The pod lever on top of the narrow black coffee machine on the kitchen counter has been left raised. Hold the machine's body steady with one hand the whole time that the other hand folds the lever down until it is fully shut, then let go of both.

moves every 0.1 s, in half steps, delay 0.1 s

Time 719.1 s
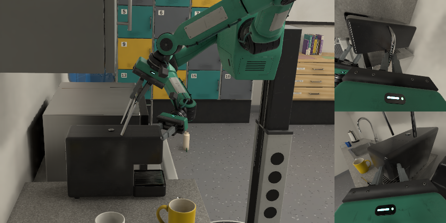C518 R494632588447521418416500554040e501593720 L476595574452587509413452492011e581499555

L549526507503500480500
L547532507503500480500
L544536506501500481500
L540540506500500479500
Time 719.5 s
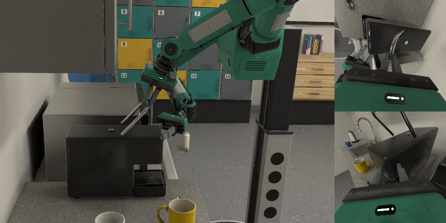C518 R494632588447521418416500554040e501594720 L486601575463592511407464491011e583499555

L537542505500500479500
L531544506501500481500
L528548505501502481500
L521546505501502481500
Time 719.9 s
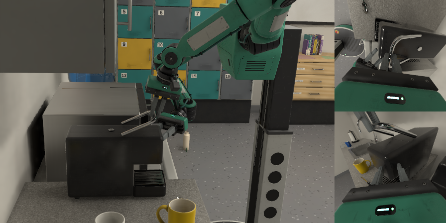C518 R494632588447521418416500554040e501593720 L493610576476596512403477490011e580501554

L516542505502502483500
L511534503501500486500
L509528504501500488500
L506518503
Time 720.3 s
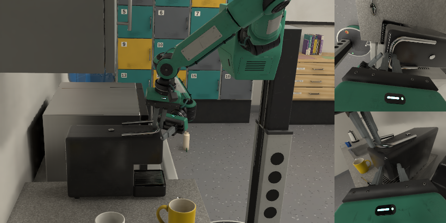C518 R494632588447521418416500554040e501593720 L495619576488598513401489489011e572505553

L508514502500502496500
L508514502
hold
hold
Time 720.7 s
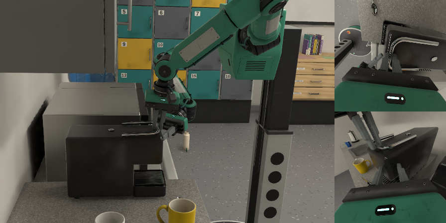C518 R494632588447521418416500554040e501593720 L495620576489598513401490490011e571506553

hold
L508508502499502498540
L508508502499502498540
L504504503499502498540
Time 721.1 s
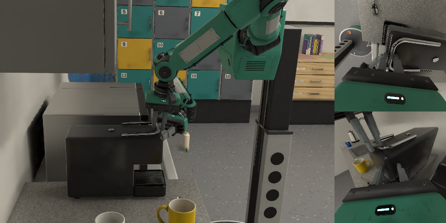C518 R494632588447521418416500554040e501594720 L496621576490599513401491490040e571506553

L502500504499500498530
L499496503500500500500
hold
L501496502
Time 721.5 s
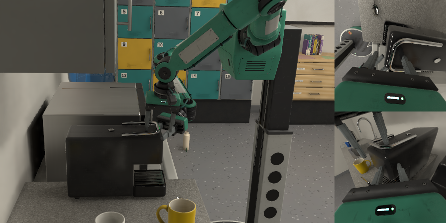C518 R494632588447521418416500554040e501594720 L496621576490599513401491490070e570506553

L501488502498504501500e497490506
R496498505 L502478504494510501500e499482510
R505494518500500500500 L504464507489516501500
R517488536500498500500 L505456513488520499500
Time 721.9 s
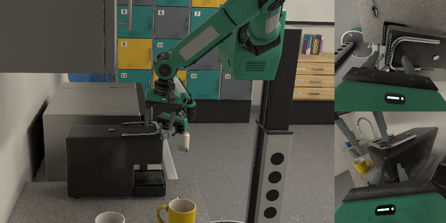C518 R495632589447521418416500554038e500594721 L496618576490599510400491497070e571502555

R535478561500494500500 L508454523487524500500
R532480551 L508470523491516500500
R517488527 L507486512496506500500
hold
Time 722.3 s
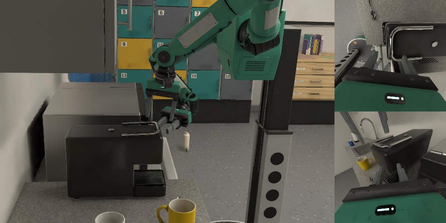C518 R499629597450521416414500552038e496593728 L496611580491599505401491509070e571497558

hold
hold
hold
hold
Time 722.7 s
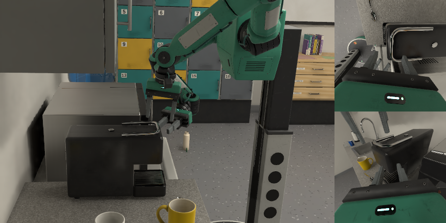C518 R499629597450521416414500551038e496593728 L496612579491599505401491509070e571497558

R515490524500498500532 L505492509498504501500
R529484541500496500500 L508490514496506500500
R535474565500492500500 L510486522494510501500
R535462581498490501500 L511484533491516500500
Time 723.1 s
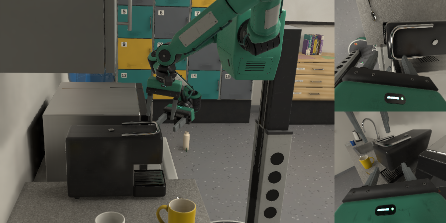C518 R504626604452521415413500549070e493592734 L497610581491600503401491513070e571495560

R528454589498490501500 L513490541489520501500
R523450590500490500500 L513500545488522502500
R515448590500490500500 L508514541488522502500e461494516
R511448587498490501500 L505528534487522500500e457514505
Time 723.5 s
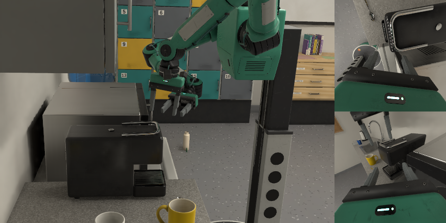C518 R508616623459521411409500542070e486585751 L499610589490599496405491529070e566490564

R505450581498490501500 L502540524487524500500e451522502
R503454569500492500500 L499544514488524502500e453528498
R501462552500494500500 L495546507489524501500e459538491
R501476536500496500500 L496548502489522501500e455538497
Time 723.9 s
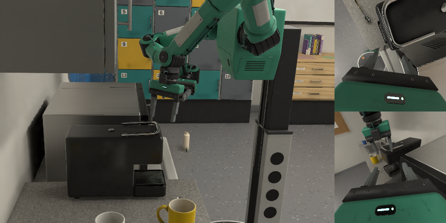C518 R509608636463521409407500537070e482579763 L499618592488599489410494543070e559494564

R502488517 L495548496488522502500e454532502
R501494506 L493544495488522502500e461538496
L493538495489520501500e476546486
L496530493489516501500e480538488
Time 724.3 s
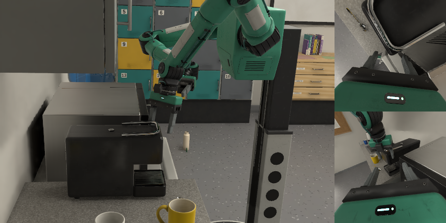C518 R509606639465521409407500536070e482576768 L497629591485597483419498559070e550503562

R504498503 L500520496492512502500
L500512500
L501504502498502501500
hold
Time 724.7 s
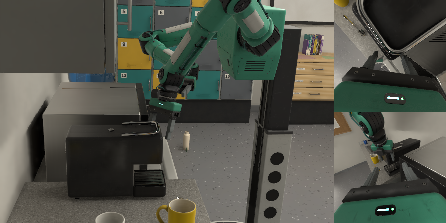C518 R509606639465521409407500536070e482576768 L496633590483597480423500563070e548507562

hold
hold
hold
hold
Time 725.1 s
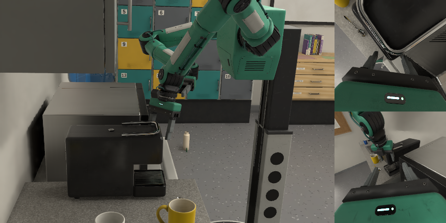C518 R509606639465521409407500536070e482576768 L496633590483596480423500563070e548507562

hold
L504498503
hold
hold
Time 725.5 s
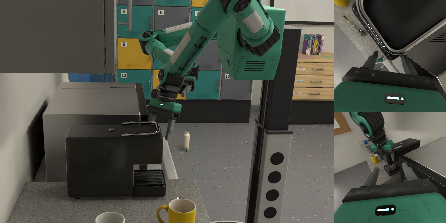C518 R509606639465521409407500536070e482576768 L496633590483596480423500563070e548507562

hold
R502498504498500501540 L497496495
L490496490
R502498504500500500500 L480498484
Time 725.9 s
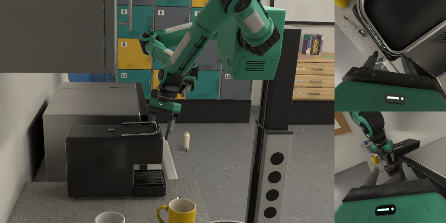C518 R509606639464520409407500536080e482576768 L496633589483596480423500563070e548506562

R503498501 L471498479
L459498479
L444496476
L434496470499506503500
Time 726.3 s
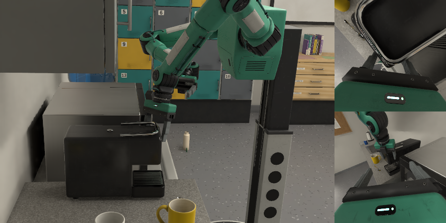C518 R510606639465520409407500536110e482576768 L491633585485597480422501562072e546506563

L436496466499510503500
L448494458498518505500
L461492453498524505500
L473490446498528505500
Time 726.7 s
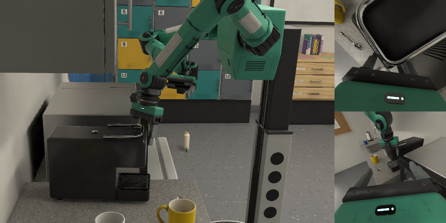C518 R508606639464521409407500536110e482576768 L480634576484597482428501569072e544508563

L477490444498530505500
L478492443497530504500
L475492445497532504500
L471492447497532504500
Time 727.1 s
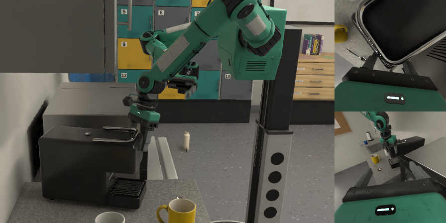C518 R509606639465521409407500536110e482576768 L478634564481597485442501581072e550512558

L468492449498532505500
L471490450498532505500
L471490454498530505500
L471490463498526505500
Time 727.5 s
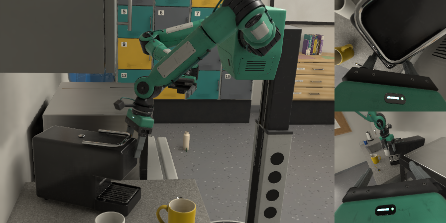C518 R509606639465521409407500536110e482576768 L473634552477597490459500591072e555518553

L474490473499522503500
L478490485499518503500
L483490493499512503500
L485490501498508505500
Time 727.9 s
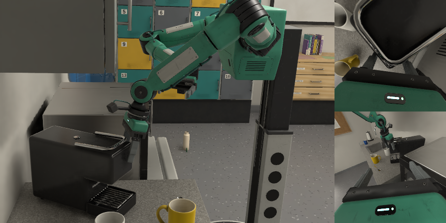C518 R509606639465521409407500536110e482576768 L471634547477597492468500595072e556521552

hold
hold
hold
hold
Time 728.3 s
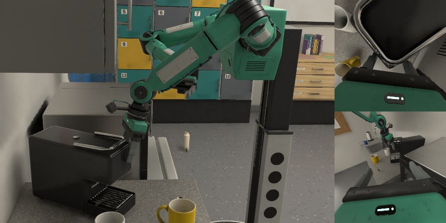C518 R509606639464521409407500536110e482576768 L471634547477597492468500595072e556522552

hold
R500500504
R498500505
hold
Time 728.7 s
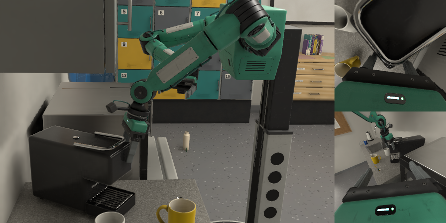C518 R509606639465521409407500536110e482576768 L471634547477597492468500595072e556522552

hold
hold
L506486515500506504538
L526482522
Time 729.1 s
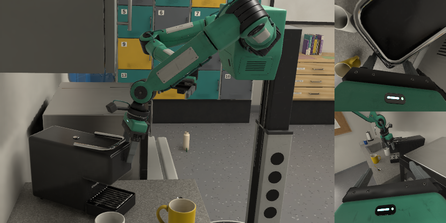C518 R509606639464521409407500536110e482576769 L471633547476597492469500595082e557521551

L561476524
L585468522
L593460520500500500500e607508474
L588458520e593494486
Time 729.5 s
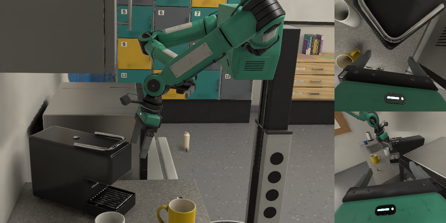C518 R508606640465521409407500536110e482576768 L482628551474596492471500596110e569519548

L583458523e564448509
L580450522e547420524
L577452520e554432523
L561462512e552460515
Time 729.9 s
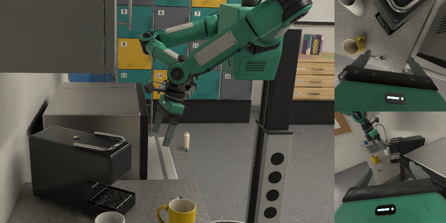C518 R508606640465521409407500536110e482576769 L501618556474596492471500596110e589508550

L540476506e530482509
L519490501
hold
L501498502
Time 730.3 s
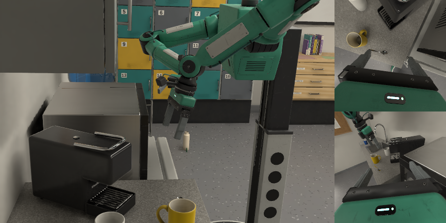C518 R509606639465521409407500536110e482576768 L506615556475596493471500596110e593505552

L502496504
hold
hold
hold
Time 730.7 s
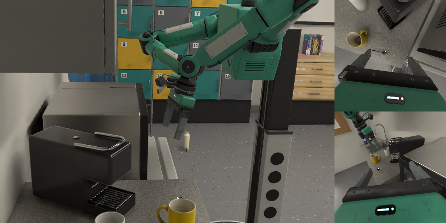C518 R509606640464521409407500536110e482576768 L506615557475597492471500596110e593505552

hold
hold
hold
hold
